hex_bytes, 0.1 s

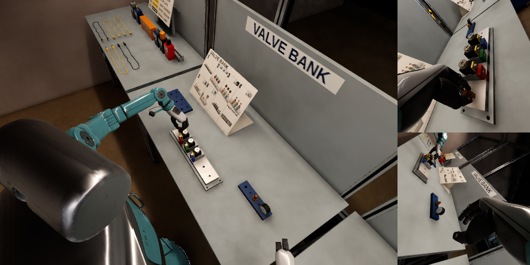R 276 805 120, 35 85 41, 1 -44 90, 30, tips 15 24 125, 24 69 125, 6 69 125. L -96 916 734, 1 100 -1, -94 1 33, 8, tips 14 -34 125, 24 -58 126, 6 -56 126. Base. Camera 977, 0 79 61, 100 0 0

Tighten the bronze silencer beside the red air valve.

800800800800800800AFD80080080080080080080080080080580B7FF7F88085DCE577FE80D8018007ED8018007F3802800800800
